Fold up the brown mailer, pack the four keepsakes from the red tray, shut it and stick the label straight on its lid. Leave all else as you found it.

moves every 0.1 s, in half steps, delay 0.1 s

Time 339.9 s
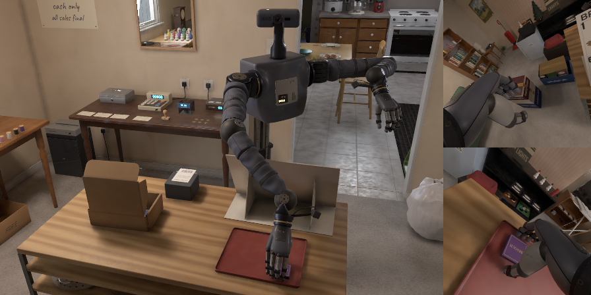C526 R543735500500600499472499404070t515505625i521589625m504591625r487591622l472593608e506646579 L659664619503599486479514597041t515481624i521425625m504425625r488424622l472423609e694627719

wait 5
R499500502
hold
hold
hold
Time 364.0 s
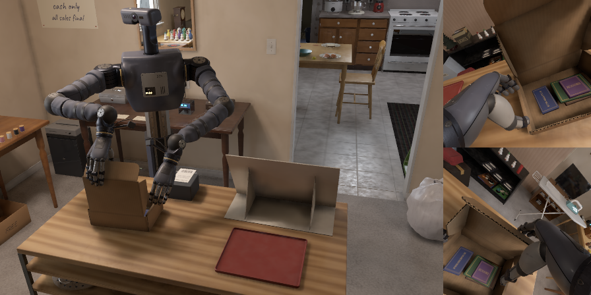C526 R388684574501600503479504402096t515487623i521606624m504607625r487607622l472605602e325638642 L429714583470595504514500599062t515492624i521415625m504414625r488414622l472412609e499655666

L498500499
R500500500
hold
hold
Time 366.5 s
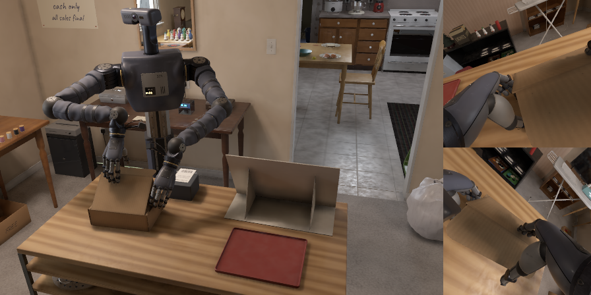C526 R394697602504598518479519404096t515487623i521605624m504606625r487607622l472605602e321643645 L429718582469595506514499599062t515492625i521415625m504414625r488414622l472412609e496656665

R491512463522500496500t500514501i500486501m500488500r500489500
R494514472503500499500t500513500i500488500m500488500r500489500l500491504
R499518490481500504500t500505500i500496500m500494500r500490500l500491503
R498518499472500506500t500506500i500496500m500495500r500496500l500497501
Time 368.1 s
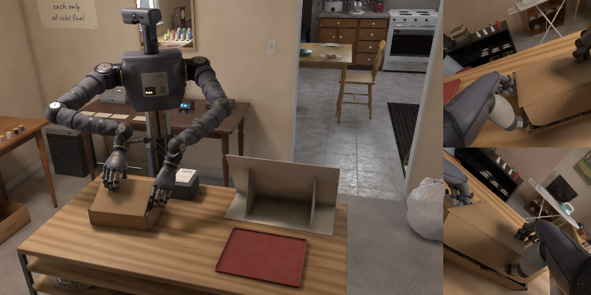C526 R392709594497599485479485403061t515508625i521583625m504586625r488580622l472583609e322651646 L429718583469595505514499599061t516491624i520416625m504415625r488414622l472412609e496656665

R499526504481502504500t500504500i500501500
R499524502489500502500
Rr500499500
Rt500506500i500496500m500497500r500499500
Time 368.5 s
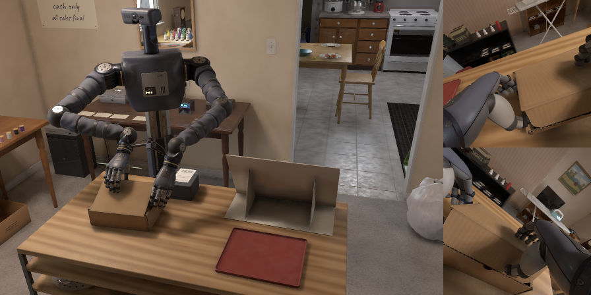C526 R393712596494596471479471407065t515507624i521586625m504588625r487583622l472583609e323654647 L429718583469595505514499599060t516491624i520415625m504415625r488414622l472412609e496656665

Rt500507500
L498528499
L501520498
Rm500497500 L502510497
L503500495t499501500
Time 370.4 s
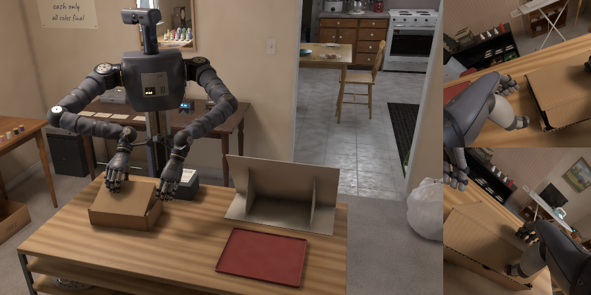C526 R393712596495597476479475405067t515507624i521588625m504591625r487586622l472583609e323654647 L436710581469595504514500599062t515492624i521414625m504414625r488414622l472412609e503652667

hold
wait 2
R499506502503500499500 L483522501502500511500e494510501
R498496499 L468540505503500521500
R497488493506500499500 L467542507503500517500
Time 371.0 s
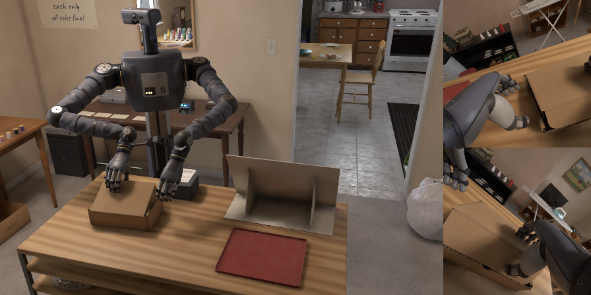C526 R393712597494597476480475405067t515507624i521588625m504590625r487585622l472583609e323654647 L435711581467594505514500599062t515492624i521414625m504414625r488414622l472412609e502653667

R497482491511500498500 L475530505
R496484488509500497500t500509500e495480497 L485522504
R496492488507500497500i500496500m500499500r500499500 L493522503
R497498486504500498500 L499522502
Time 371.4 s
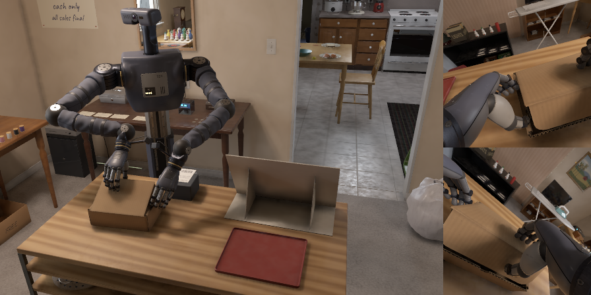C526 R392709595496598481479481404061t515508624i521584625m504585625r487584622l472583609e322651647 L429718582460591506514500599062t515492624i521414625m504414625r488414622l472412609e499658667

R498504482504500498500t500507500i499498500 L497526501
R496508481506500499500t500505500i500499500m500501500
R494510479t501504500i500501500
R496512481506500499500 L497524501
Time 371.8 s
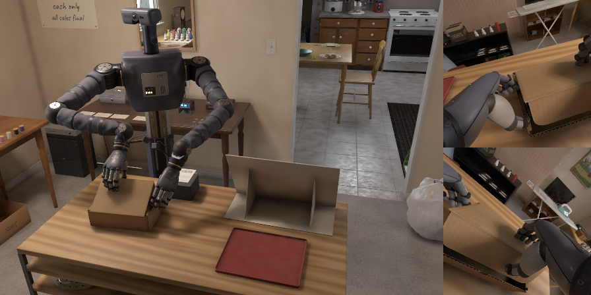C526 R392708593497599484479484403061t513508624i521583625m504586625r487583622l472583609e322650646 L429718583459591506514499599062t517492624i521414625m504414625r488414622l472412609e498658667

R498512482506502499500t502505500i500501500 Lt497501501
Lt496501501
Rt503508500 Li500501500
Rt503510500i500499500 Lt495501500
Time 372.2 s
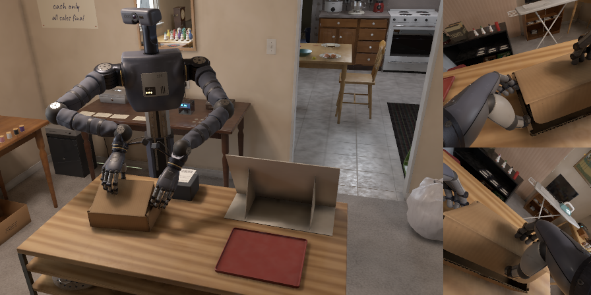C526 R392709591497599488479487403066t513504624i521583625m504586625r487583622l472583609e322650646 L429718583459591507514499599062t517491624i521414625m504414625r488414622l472412609e498658667

Rt504510500
Lt495502500
Lt495502500
Rt503507500 Lt494502500
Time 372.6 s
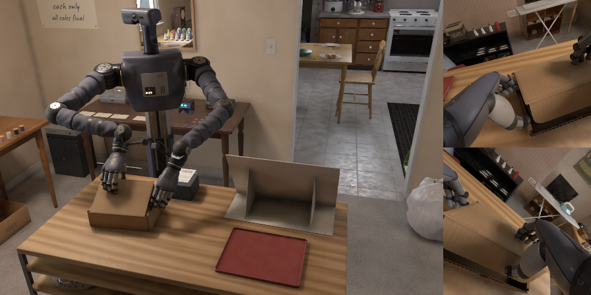C526 R392709591497599487479487403065t514505624i521583625m504586625r487583622l472583609e322650646 L429718583459591507514499599062t517491624i521415625m504414625r488414622l472412609e498658667

R498508492i500500501
R498514496494500501500t502506500
R498520499489500502500i500501500 Lt494502500
R499522502484500502500 Li500500501
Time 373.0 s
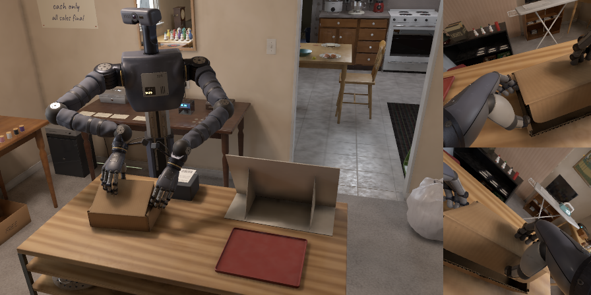C526 R391710591497599486479485403065t514504624i521584626m504586625r487583622l472583609e322651646 L429718583459591507514499599062t516492624i521415625m504414625r488414622l472412609e498658667

R499524502484500502500t502509501i500499500
R500524500483502503500i500499500 Lt493502500
R500524500486500503500t502508501 Li500499500
R501516506494496501500t502510500
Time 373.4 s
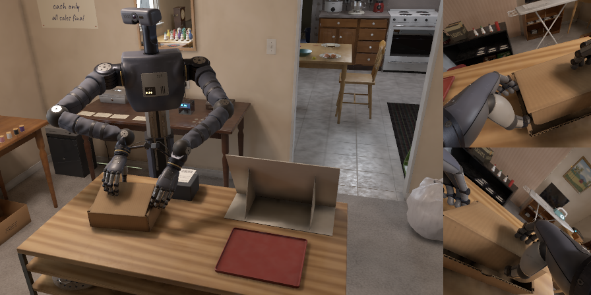C526 R392713592495597475480474406065t514505624i521584625m504586625r487583622l472583609e323654647 L429718583459591507514499599062t516491625i520415626m504414625r488414622l472412609e498658667

R502508511506492499500t503512500i500498500m500499500 L499524502
R503504517517494497500i500496500m500496500r500499500e493488500 L501518503497494498500
R506506523522498496500t501509500i500493500m500494500e497488498 L503508502496492499500t493502499i501499499
R507510526524500497500t499508500i500494500m500496500e498494499 L506494502496494499500
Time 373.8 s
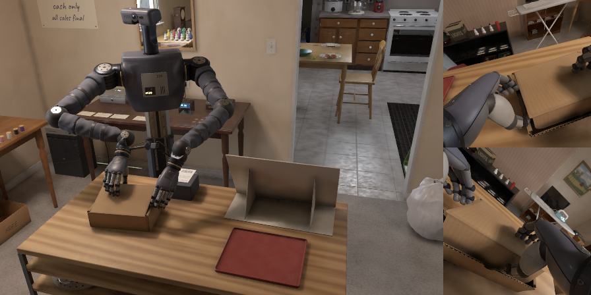C526 R392714595496597476483476404063t516509624i521586625m504589625r487583622l472583609e321654648 L429718583460591506512498599062t515492625i520415626m504414625r488414622l472412609e499658667

R506514528521498497500t498502500i500498500m500496500r500503500l500505500e497496501 L514480500
R503512524519500496500t499493500i500504500m500499500r500504500 L530464498t501501500
R502514518518500498500t499492500 L542464509t505499500
R502516511514500497500l500501500 L542482542489500498500
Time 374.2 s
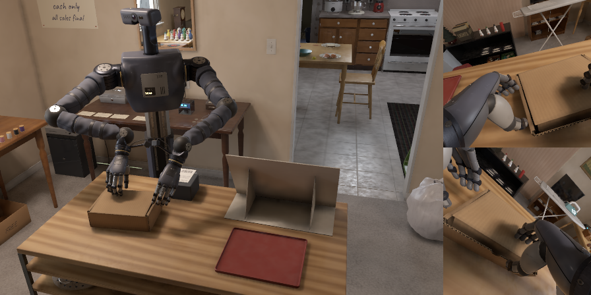C526 R393717601499600491483491402055t515514625i521583625m504586625r487585622l472587609e321653648 L432714582460591504509500600064t510494624i521414625m504414625r488414622l472412609e503656668

R503518507508500498500 L537500578478498497500t503499500i500501500
R501518506t500499500 L531510598472498496500
R503520507499500502500 L528506598467498495500
R501520506i500499500m501499501 L525502589464500496500
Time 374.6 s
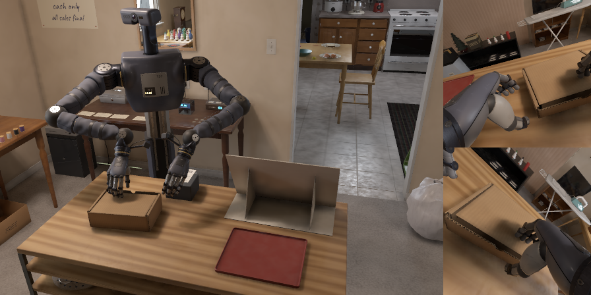C526 R393719602500600497482497402063t515508624i521586625m503586625r487586622l472588609e321654648 L440712596462592491508513599063t514492624i521415625m504414625r488414622l472412609e519659679

R501516503i500498500m501498501 L524500579464500496500
R499506502 L524500572466498494500
R501490503i500497500m501497501 L526502570466498494500e530546592
R501466503m501497501 L523500570464498496500e523540595
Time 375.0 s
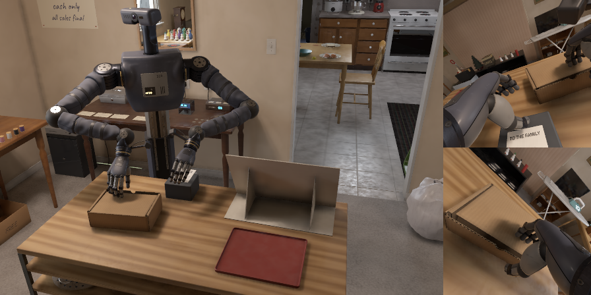C526 R393719603499600495482495402063t515508624i521586625m504587625r487586622l472588609e321654648 L446711613466588466508538592063t514492624i521415625m504414625r488414622l472412609e530671699

R497446498501496498500i500500501 L522496572464498496500
R477452484498484499500i500501500m500501500 L519494575464498496500
R454468472498472499500 L519496575464498493500
R447478467498464499500 L519498575464498493500e504520599
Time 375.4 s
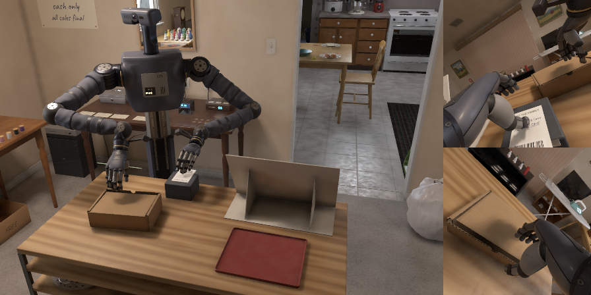C526 R392711602499600496488496401062t515508624i521585626m505584626r487586622l472588609e317650649 L451710627469577444509561579063t514492624i521415625m504414625r488414622l472412609e534679720

R454484472498462499500 L520500578464498496500e504508594
R462486474498464499500 L524504586464498496500e508496589
R465486477498464499500 L526506594466498494500e510484579
R466486479498464499500 L524512600468498493500e510476564
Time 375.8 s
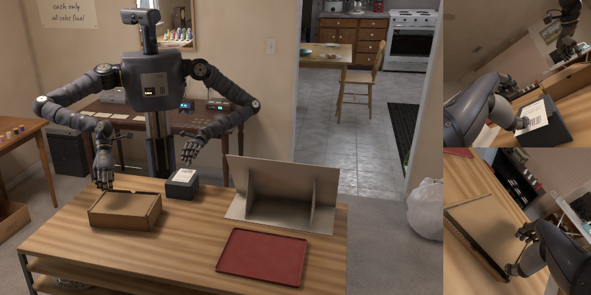C526 R382707595501600495514495401062t515508624i521585625m505585626r487586622l472588609e305644656 L456708643473561426511579561063t514492624i521415625m504414625r488414622l472412609e536680740

R464486478498464499500 L518516596473498497500e508476549
R462488477498464499500 L508512560484500499500
R462488477497462498500 L503506521
R461490476498462499500
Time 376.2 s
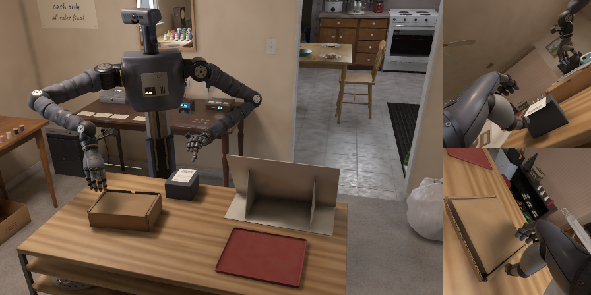C526 R374704591503600495540494409062t515508624i521585625m504585626r487586622l472588609e299640661 L460709661475547415513588545063t514492624i521415625m504414625r488414622l472412609e538675751

R460486473497464501500
R453482469497464501500
R450480467498466499500
R467486478498478499500
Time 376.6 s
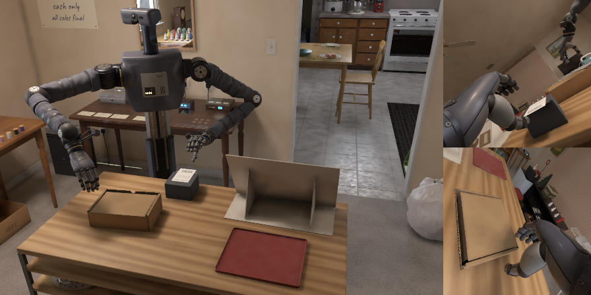C526 R366701585505600494563493423062t515508624i521585625m504585626r487586622l472588609e296637664 L460710661475547415513588545063t514492624i521415625m504414625r488414622l472412609e538675751

R488496492498490499500e501496498
hold
hold
hold
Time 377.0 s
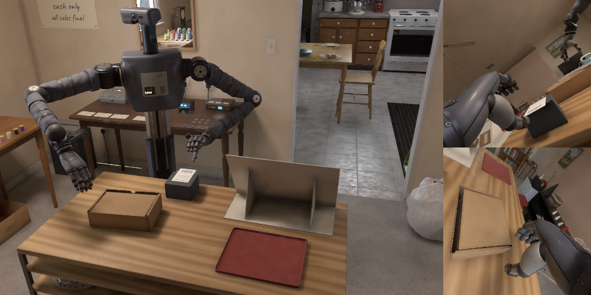C526 R361699582506600494571491430062t515508624i521585625m504585626r487586622l472588609e296636665 L460710661476547415513588545063t514492624i521415625m504414625r488414622l472412609e538675751

hold
R502500501 L499498502
hold
L501498503
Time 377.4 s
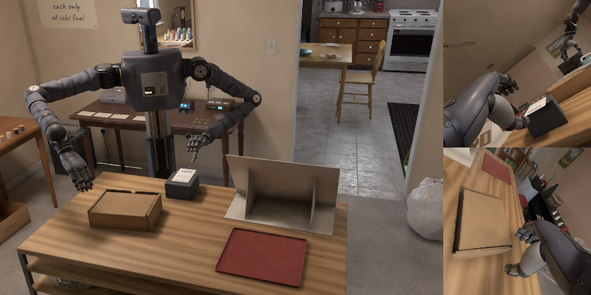C526 R361699582506600494571491430062t515508624i521585625m504585626r487586622l472588609e296636665 L460710662476547415513588545063t514492624i521415625m504414625r488414622l472412609e538675751

R501500503
hold
hold
R500500500 Li500499501m500501500
Lt501504501i499494501m500511498r500507499
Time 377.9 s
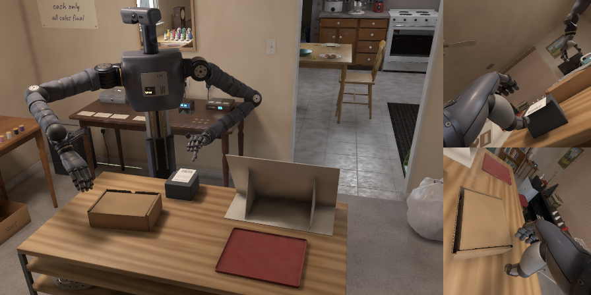C526 R361699583506600494571491430062t515508624i521585625m504585626r487586622l472588609e296636665 L460709662476547415513588545063t514492624i521415625m504414625r488414622l472412609e538675751

Lt501512501i497487500m501533480r500527489l503519500
Lt500516499i495486499m502538461r502543466l506544486
Lt500514498i495487498m502525457r502534451l507546462
Lr502515460l504524454
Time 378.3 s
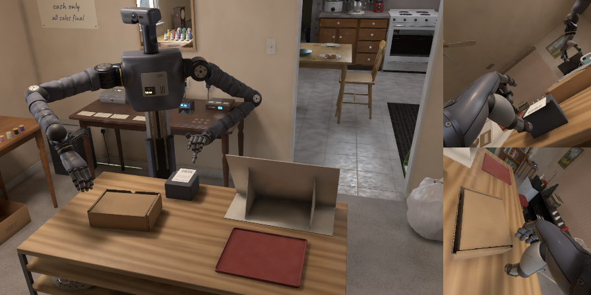C526 R361699583506600494571491430062t515508624i521585625m504585626r487586622l472588609e296636665 L460710662476547415513588545065t515506624i517399625m505453593r489453596l477448602e538675751

Li499497499l501505470
Lm500500496
hold
Ll500500498
R513506506500508500500 L498512492t500487502i500508502l500499497
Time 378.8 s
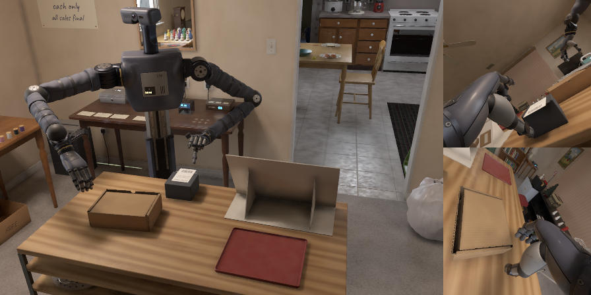C526 R362699583506600494571491430062t515508624i521585625m504585626r487586622l472588609e296636665 L460710662476547415513588545072t515512623i515394624m506456574r490460567l479462563e538675751

R535516519497524501500 L495532475t500484502i500511502
R550522529496534499500e500510500 L493546464t500486501i500512501
R550520529494536498500e504524498 L492552461t500491500i500511500
R541518525494536498500 L491540460t500491499i500510499
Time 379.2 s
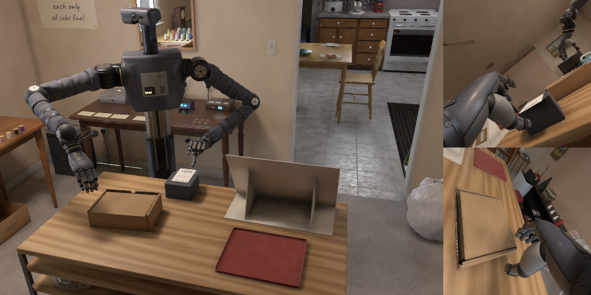C526 R368702586505599491560490421062t515508624i521585625m504585626r487586622l472588609e296637664 L459715657476547415513588545051t515497625i515406626m506456574r490460567l479461560e535680749

R537514520495538497500 L488518461t500490500i500511500
R535516519495538497500 L488504463t500490500i500512500
R538514518494538498500 L489500469t500490500i500512500
R539514517494538498500 L496500478t500492500i500505500
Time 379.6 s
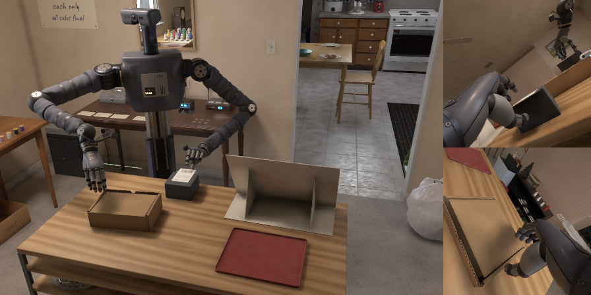C526 R376706591504599486536486408062t515508624i521585625m504585626r487586622l472588609e299643662 L457721649476547415513588545032t515485625i515421626m506456574r490460567l479461560e530686744

R541514518494536498500 L499500490t500498500i500505500
R539516521494536498500 Lt500501500i500501500
R542516523494538498500e554532466 Lt500495499i500508499m500500499r500499499l500500499
R547520527496538499500 Lt500498500i500502500m500500501l501500500
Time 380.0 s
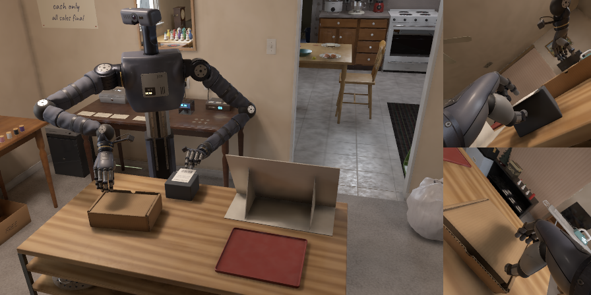C526 R384709594501598481510481402062t515508624i521585625m504586626r487586622l472588609e307651657 L456721646476547415513588545023t515480625i515428626m506456574r490460567l479461560e529687742

R555522529496536499500 Lt500494499i500505499m501500500l500500499
R547530524496528499500 Lt500501500i500498500m500500501l500500501
R526538512497514501500 Ll500500501
R505542503
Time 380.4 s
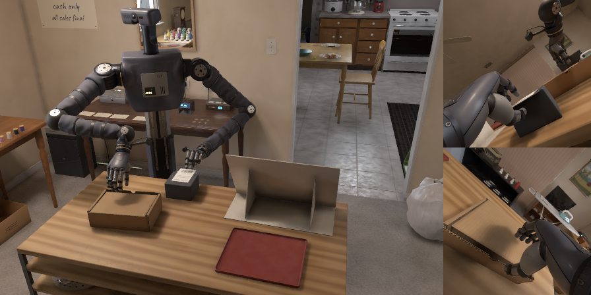C526 R395714600497597478485478404062t515508624i521585625m504586626r487586622l472588609e321659650 L456721646476547415513588545016t515475624i515432625m506456574r490459566l479461559e529687742

R495536497
R496528495e503504499 Ll500500499
R499522494
R502516497
